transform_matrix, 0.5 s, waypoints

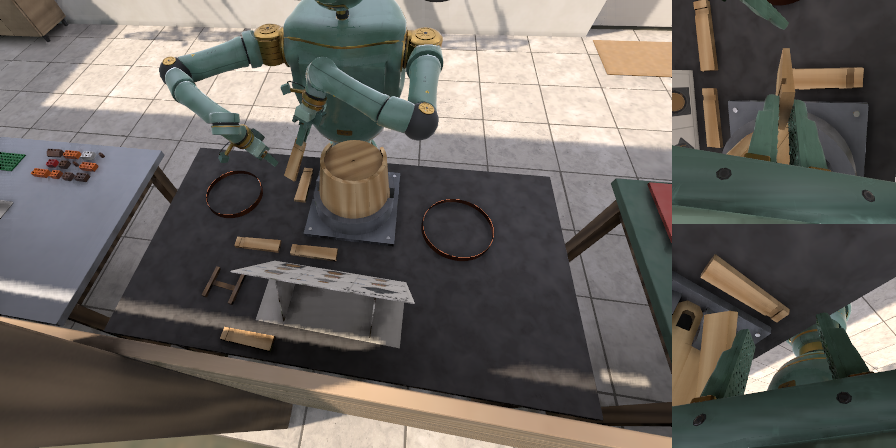R 383 -220 156, -28 28 -92, -55 -83 -8, 56. L 369 -95 237, 27 -34 -90, -90 23 -36, 11. Base. Camera 1078 182 943, -51 -14 -85, -17 98 -6
right matrix: 0.788 -0.547 -0.283 0.383 -0.479 -0.833 0.276 -0.220 -0.387 -0.082 -0.918 0.156; gripper: 0.056
left matrix: -0.334 -0.902 0.273 0.369 -0.910 0.233 -0.343 -0.095 0.245 -0.363 -0.899 0.237; gripper: 0.011
base: 0.000 0.000 0.000

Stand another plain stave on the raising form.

right matrix: 0.950 -0.261 -0.169 0.366 -0.250 -0.965 0.084 -0.155 -0.185 -0.038 -0.982 0.108
left matrix: 0.193 -0.971 0.140 0.353 -0.955 -0.219 -0.201 -0.046 0.226 -0.095 -0.970 0.259; gripper: 0.000
